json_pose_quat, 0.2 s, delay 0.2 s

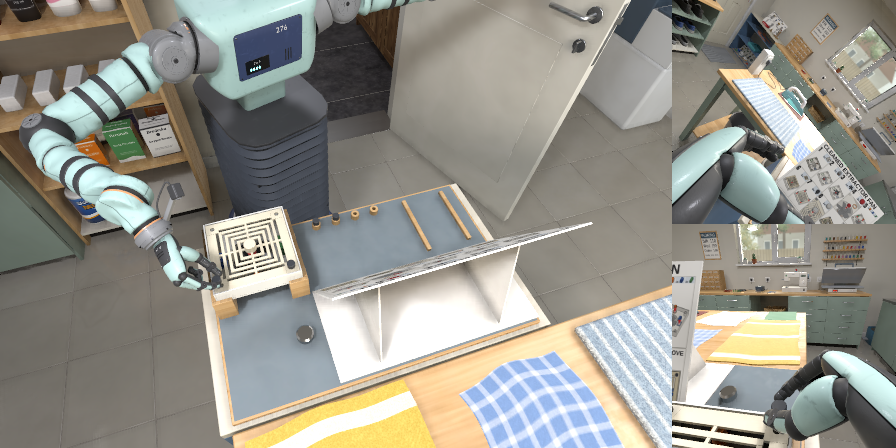R 568 -387 994, 37 61 -70, 87 -50 2, 3, tips 13 30 104, 13 53 105, 6 37 55. L 468 414 1278, 31 -95 -10, -86 -32 40, 81, tips 13 10 103, 18 -89 104, 3 -89 105. Base. Camera 984 -410 1630, -49 34 -80, 58 82 -1
{"right": {"position": [0.568, -0.387, 0.994], "rotation": [0.186, -0.796, -0.467, -0.338], "gripper": 0.003, "thumb": [0.013, 0.030, 0.104], "index": [0.013, 0.053, 0.105], "middle": [0.006, 0.037, 0.055]}, "left": {"position": [0.468, 0.414, 1.278], "rotation": [0.497, 0.677, -0.303, 0.451], "gripper": 0.081, "thumb": [0.013, 0.010, 0.103], "index": [0.018, -0.089, 0.104], "middle": [0.003, -0.089, 0.105]}, "base": [0.000, 0.000, 0.000]}

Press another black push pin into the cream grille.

{"right": {"position": [0.567, -0.385, 0.985], "rotation": [0.182, -0.793, -0.468, -0.344], "gripper": 0.001, "thumb": [0.014, 0.035, 0.103], "index": [0.014, 0.047, 0.103], "middle": [0.005, 0.037, 0.054]}, "left": {"position": [0.467, 0.414, 1.278]}}
